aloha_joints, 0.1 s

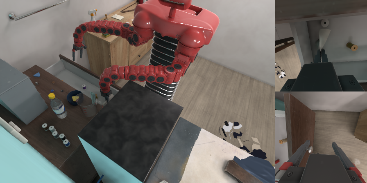R joints 111 33 -22 -4 -160 23 -163, 294 -759 97, 26 -7 -96, -96 -2 -26, 80. L joints 1 31 -30 -1 2 -29 59, 517 -212 85, -1 2 -100, 0 -100 -2, 3. Torso joints 583. Camera 1044 313 1102, -57 -29 -77, -53 84 7
[0.017, 0.535, -0.519, -0.016, 0.027, -0.513, 1.024, 0.03, 1.938, 0.576, -0.383, -0.078, -2.793, 0.405, -2.850, 1.00, 0.583]

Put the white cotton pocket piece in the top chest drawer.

[-0.063, 0.515, -0.475, -0.020, -0.002, -0.479, 1.016, 0.05, 1.925, 0.573, -0.367, -0.073, -2.804, 0.411, -2.860, 1.00, 0.583]
